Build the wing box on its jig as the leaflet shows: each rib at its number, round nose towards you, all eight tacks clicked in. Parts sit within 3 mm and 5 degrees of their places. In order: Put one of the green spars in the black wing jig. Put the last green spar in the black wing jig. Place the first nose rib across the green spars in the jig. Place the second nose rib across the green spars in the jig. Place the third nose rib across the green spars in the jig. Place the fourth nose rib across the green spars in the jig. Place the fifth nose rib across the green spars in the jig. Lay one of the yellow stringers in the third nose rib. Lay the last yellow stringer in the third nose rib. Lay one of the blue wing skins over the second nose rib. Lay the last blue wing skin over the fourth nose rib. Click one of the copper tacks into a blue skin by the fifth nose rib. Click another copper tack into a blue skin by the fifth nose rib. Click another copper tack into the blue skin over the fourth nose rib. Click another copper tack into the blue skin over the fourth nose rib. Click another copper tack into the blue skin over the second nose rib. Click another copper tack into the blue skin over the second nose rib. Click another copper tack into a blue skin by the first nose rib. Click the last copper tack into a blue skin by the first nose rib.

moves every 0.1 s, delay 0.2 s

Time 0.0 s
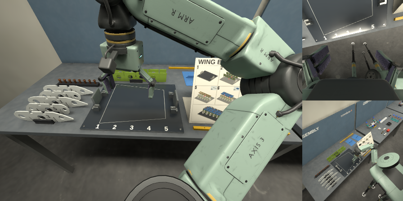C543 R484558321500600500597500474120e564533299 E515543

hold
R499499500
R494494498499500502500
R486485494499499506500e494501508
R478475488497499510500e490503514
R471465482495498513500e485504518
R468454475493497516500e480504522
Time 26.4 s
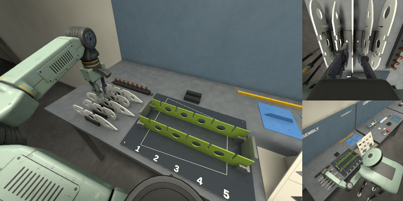C543 R441590361500600500545500589023e424551275 E515543

R500519500
R500520500
R500517500
R500512500
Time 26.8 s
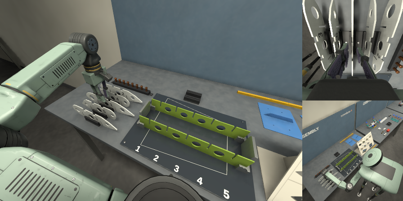C543 R441596361500600500545500589023e423553275 E515543

hold
hold
R500500500
R500500500500500500477
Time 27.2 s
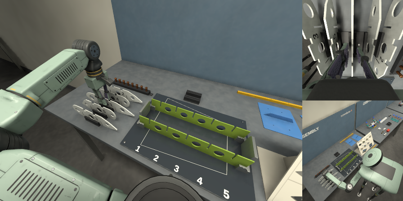C543 R441600361500600500545500589023e422556274 E515543

hold
hold
hold
hold
hold
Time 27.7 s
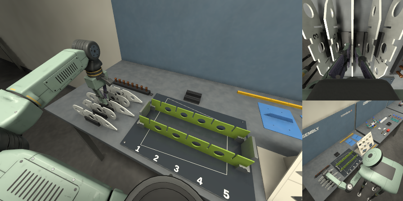C543 R441600361500600500545500589008e422556274 E515543

hold
hold
hold
hold
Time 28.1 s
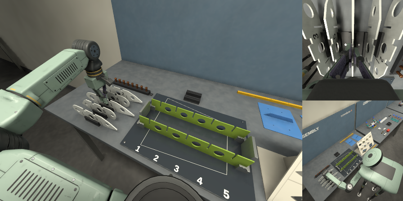C543 R441600361500600500545500589004e422556274 E515543

R500495500
R500486500
R500474500
R500464500
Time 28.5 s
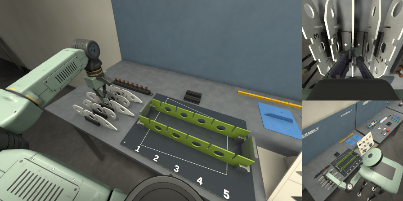C543 R441599361500600500545500589004e422555274 E515543

R501459499500499500500
R504460499500498500500
R510469497500493500500
R519484494500487500500
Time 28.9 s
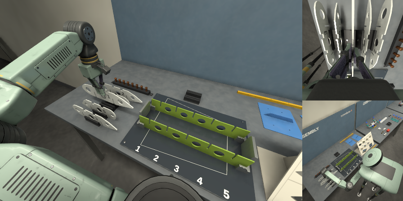C543 R442584360500600500544500590004e424549275 E515543

R525495492500483500500
R527499491500481500500e501496498
R528499491500481500500e500501501
R528500491500481500500e500501501
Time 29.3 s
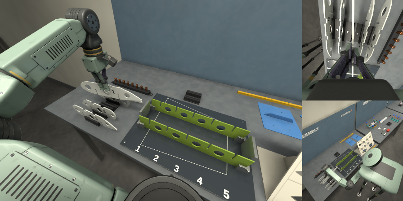C543 R450578358500600500525500597004e427543275 E515543

R529500491499480499500e500501502
R528500490499480499500e501499502
R528500491500480500500e501500503
R529500491500480500500e502500504
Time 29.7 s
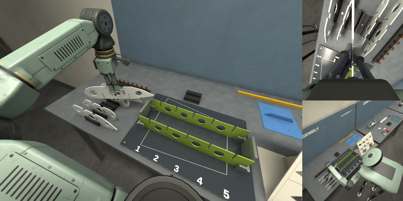C543 R461578354500600500497500600004e427543275 E515543

R529499491500480499500e502500506
R528500490500480499500e503498505
R527499490500481500500e503498506
R528500490499481500500e504500509
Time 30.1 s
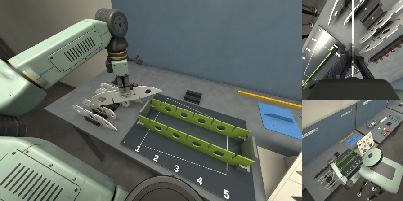C543 R473578350500600500469500595004e427543276 E515543

R528500491499481500500e504501511
R528500491500480500500e504501511
R528499491500480500500e504499510
R528500491500480499500e505499511
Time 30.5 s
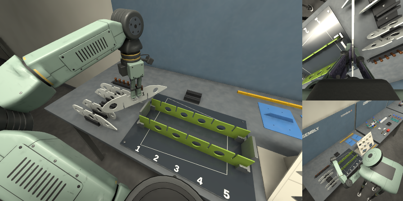C543 R485578346499600500443500582004e429542280 E515543

R529500491500480499500e506499512
R528500491500481500500e507501514
R525500492500483500500e507499513
R521501493500485500500e507495508
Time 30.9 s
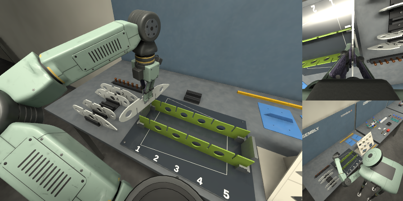C543 R497578342500600500422500563004e431542285 E515543

R515502495500489500500
R510505496500493499500
R506505498500496499500
hold
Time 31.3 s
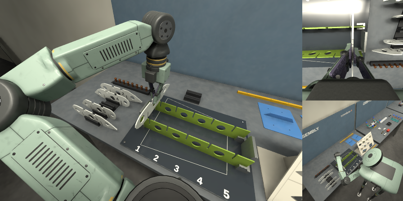C543 R505579340499600500412499547003e434540288 E515543

hold
hold
R500508500
R500517500
R500523499
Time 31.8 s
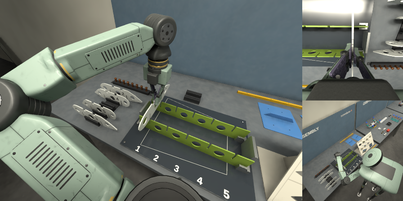C543 R506580339500600500411500545003e434540288 E515543

R500524500
R500522500
R500519500
R500517499
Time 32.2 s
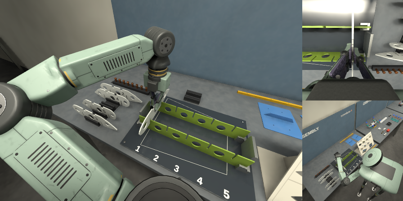C543 R506589339500600500411500545003e433543289 E515543

R500516500
R500514500
R500512500
R500507499
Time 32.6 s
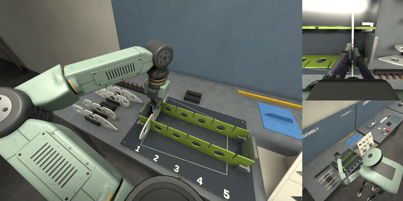C543 R506596339500600500411500545003e432547289 E515543

hold
hold
R500504499500500500518
hold
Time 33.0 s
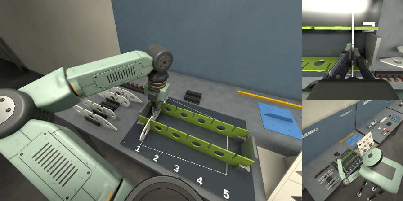C543 R506599339500600500411500545003e431548290 E515543

hold
hold
hold
hold
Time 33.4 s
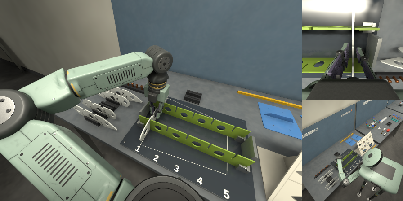C543 R506600339500600500411500545024e431548289 E515543

R500495501
R500486501
R498476502500502500500
R494469505500505500500
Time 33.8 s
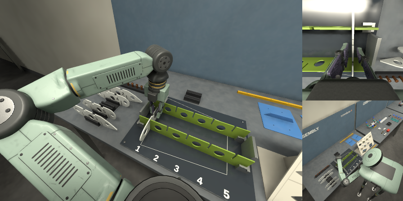C543 R506598339500600500411500545024e431548289 E515543

R488473509499509500500
R482486514499514500500
R478497518500518500500
R477501519500520500500
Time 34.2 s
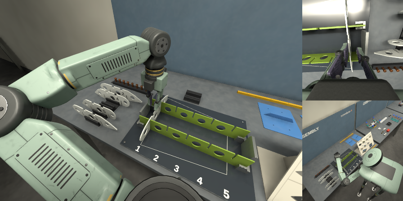C543 R502587342500600500415500553024e432545289 E515543

R477500519500520500500
R477500519500520501500e498502498
R477501519501519501500e499495495
R477500519501519501500e499499498
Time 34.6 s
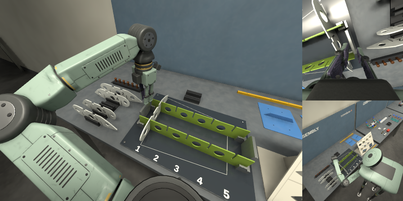C543 R493587350501600499433501575024e430551290 E515543

R477500518500519500500e499506502
R477501518500519500500e500499499
R477500518500519500500e501494498
R477499519501519500500e501498501
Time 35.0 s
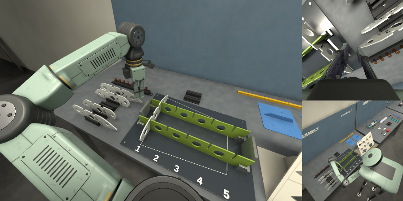C543 R483587358500600499457501590024e430551289 E515543

R477500519501520500500
R478501518500519500500
R478501518500519501500e504495503
R478501519501519501500e504492502
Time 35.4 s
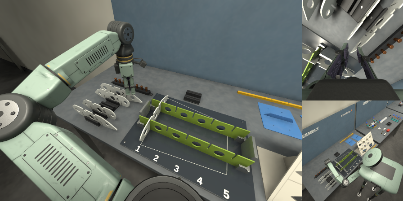C543 R474587365501600500483501599024e430551290 E515543

R477499519501519500500e504498506
R477500519501519500500e503504508
R477501518500519500500
R478500517500519501500
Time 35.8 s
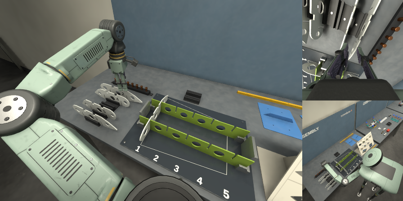C543 R464587373501600499511500599024e432550292 E515543

R480501516501517501500
R484503514501515500500
R488505510501511500500
R492506507500507501500
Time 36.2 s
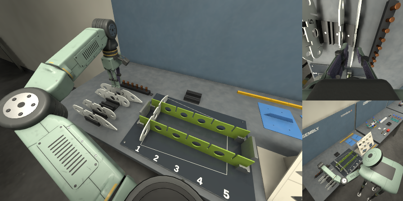C543 R455588380500600500536500593024e434552296 E515543

R496506504500503501500
hold
R499501500
hold
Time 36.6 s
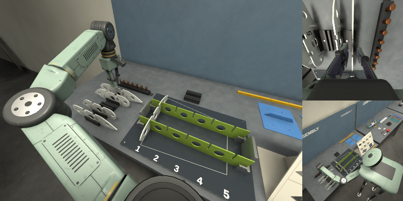C543 R452590383500600499544501590024e434554298 E515543

hold
R500506500
R500513500
R500520500
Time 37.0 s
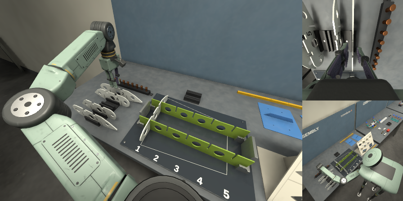C543 R452590383500600500544500590024e434554298 E515543

R500520500
R500517500
R500512500
hold
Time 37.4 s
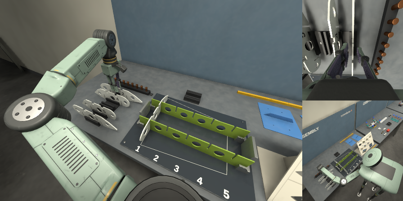C543 R452598383500600500544501590024e433557298 E515543

hold
hold
R500500500500501500476
hold
hold
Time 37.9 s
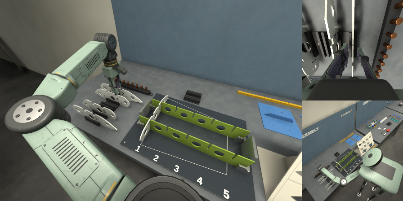C543 R452600383500600500544500590024e432559297 E515543

hold
hold
hold
hold
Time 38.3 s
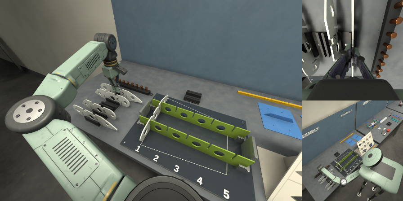C543 R452600383500600500545500589004e432559297 E515543

hold
R500495500
R500486500
R500474500
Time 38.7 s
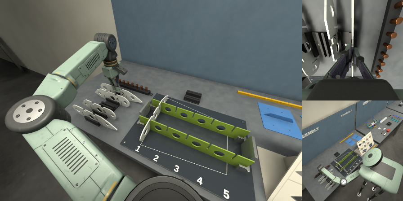C543 R452600383500600500545500589004e432559297 E515543

R500464500
R502459499500499500500
R504460498500497500500
R511469492500493500500
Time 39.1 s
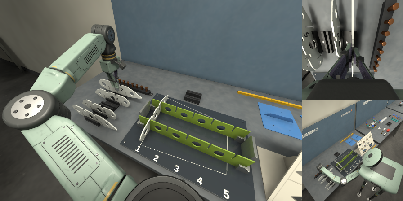C543 R452591383500600500545500589004e434554298 E515543

R521483485500487500500
R528494479500483500500
R530498478500481500500
R531500477500481499500
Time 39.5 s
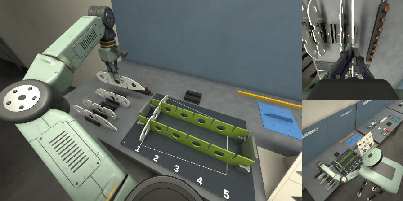C543 R457578380500600500535500594004e436547297 E515543

R531501476499480499500
R531500477499480499500
R532499477500480500500
R531500477500481500500
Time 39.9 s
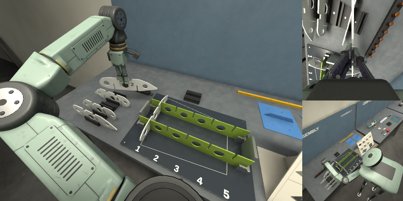C543 R470578370500600500508500600004e434545292 E515543

R531500477499480499500e499499497
R531500477499480499500e499503501
R531500478500481499500e501498500
R532500477500480500500e502496500
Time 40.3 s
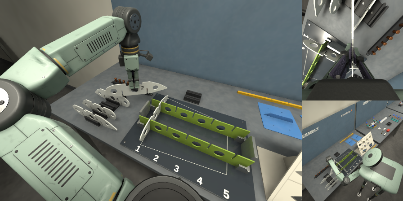C543 R483578360499600500479499598004e434542289 E515543

R532500476499480500500e502501505
R531500478499481499500e504499505
R531500478500480499500e504500507
R531499477500480500500e505499508
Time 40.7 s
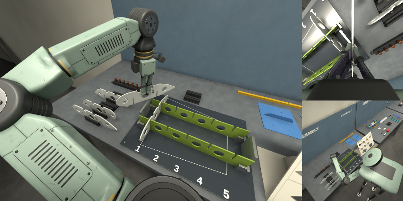C543 R496578351499600500453499588004e434541290 E515543

R532500477500480500500
R531500477499481500500e509490505
R530500477500481499500e509496509
R528500480500482499500e509495508
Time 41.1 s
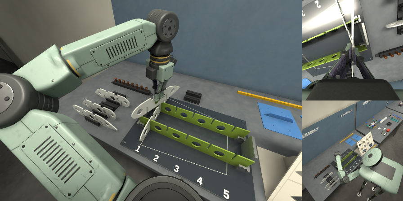C543 R509578341499600500430499571004e437539292 E515543

R524501483500484499500e509494507
R518503487499489500500e507499509
R512505491499493500500e503506510
R506505496500496500500e501507507
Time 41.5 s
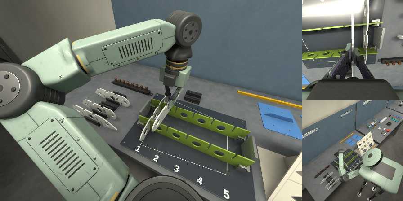C543 R520578333500600500414499551004e441536295 E515543

hold
hold
hold
R501508500
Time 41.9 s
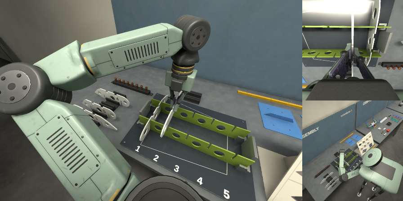C543 R524580330500600500411500545004e442538298 E515543

R501517500
R501524500
R500524499
R500521499
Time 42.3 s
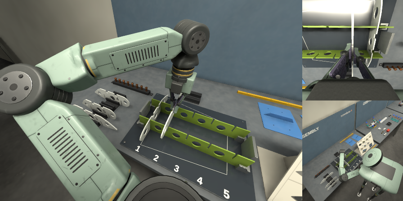C543 R524583330499600500411499545004e442539298 E515543

R500519500
R499518501
R500517500
R500514500
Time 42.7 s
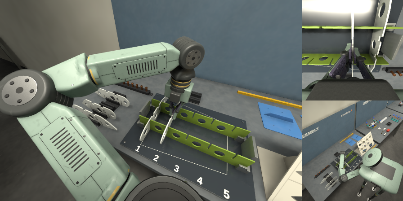C543 R524592330499600500411499545004e440543299 E515543

R500511499
R500507500
hold
R500502500
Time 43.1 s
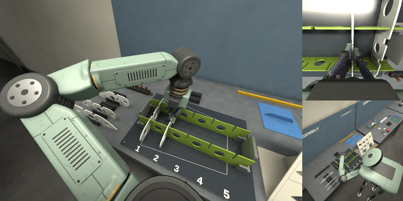C543 R524599330500600500411499545004e439545300 E515543

hold
R500502500500500500518
hold
hold
hold
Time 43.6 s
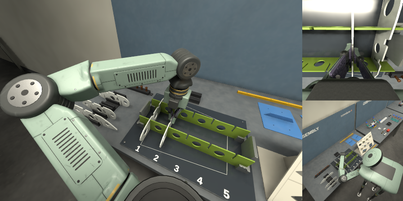C543 R524599330500600500411499545004e439545300 E515543

hold
hold
R500498500
R500491500
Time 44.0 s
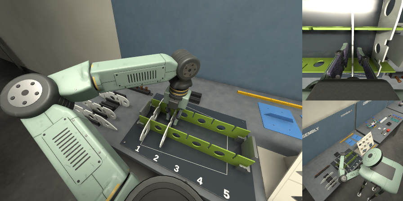C543 R524599330500600500411499545024e439545300 E515543

R499482500
R493472501500503500500
R485469501499507500500
R474478503499513500500
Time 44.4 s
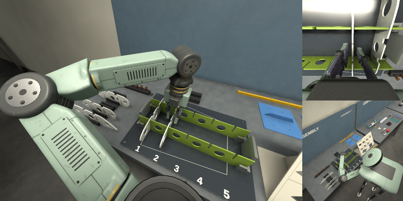C543 R524596330500600501411500545024e440544299 E515543

R465492503500517500500
R460499503500519500500e477521480
R460501503500519500500e480511473
R460501503500519501500e483504470
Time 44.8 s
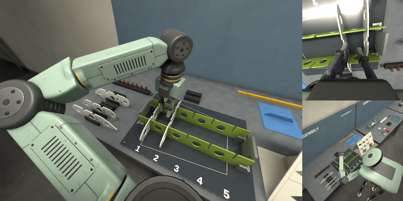C543 R514587331500600500419500559024e434547294 E515543

R460501503500519501500e485499467
R460500504500519500500e488494465
R460500504500519500500e490498469
R461500503500519501500e491499471
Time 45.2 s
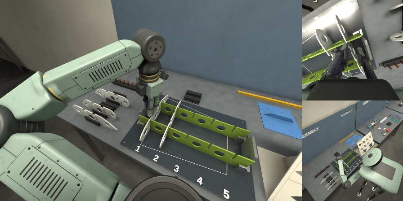C543 R497587332500600500439500579024e426550282 E515543

R460500503500520501500e493500474
R460500503500520500500e495497474
R460500503500519500500e495502478
R460500504500519501500e495504481
